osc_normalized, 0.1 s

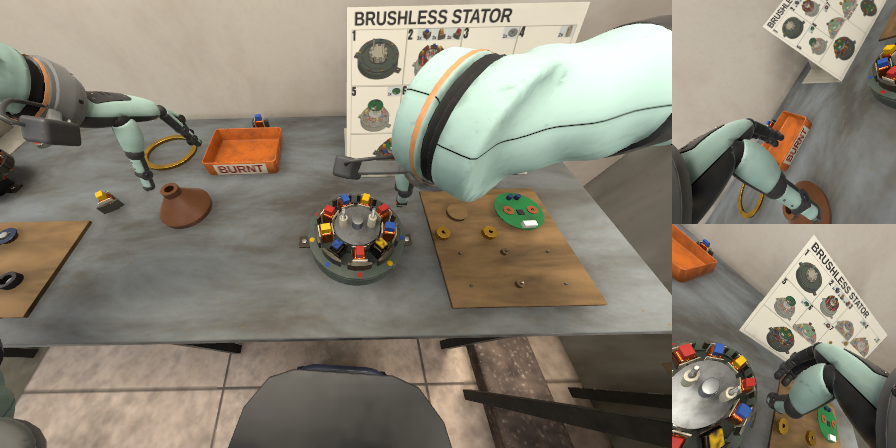R 444 -77 967, 0 0 -100, 97 -23 0, 18, tips 13 26 103, 20 56 105, 5 57 104. L 463 267 1004, 0 0 -100, -97 26 0, 81, tips 13 10 103, 18 -89 104, 3 -90 105. Base. Head 3 41. Camera 215 6 1230, 54 4 -84, 6 -100 -2

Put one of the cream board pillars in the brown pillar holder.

[-0.026, 0.132, 0.008, -0.007, 0.000, -0.030, 0.29, 0.000, 0.000, 0.000, 0.000, 0.000, 0.000, 0.000, 0.000, 0.000, -0.001, 0.002, 0.000, 0.000, 0.000, 0.000, -1.00, 0.000, 0.000, 0.000, 0.000, 0.000, 0.000, 0.000, 0.000, 0.000, 0.000, 0.000, 0.000, 0.000, 0.000]
